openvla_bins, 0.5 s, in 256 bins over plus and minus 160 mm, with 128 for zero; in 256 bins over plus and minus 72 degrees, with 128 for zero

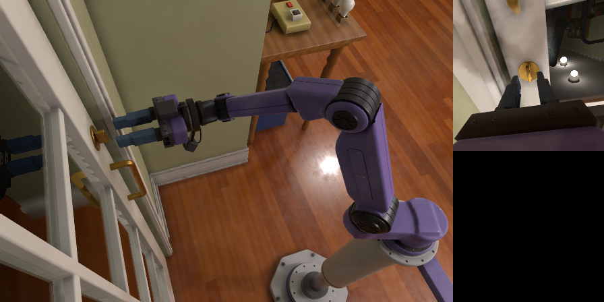R -207 -38 654, -95 25 -19, 31 82 -47, 34. Camera 1770, 4 -51 -86

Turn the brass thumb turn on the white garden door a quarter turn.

106 134 123 128 128 128 93
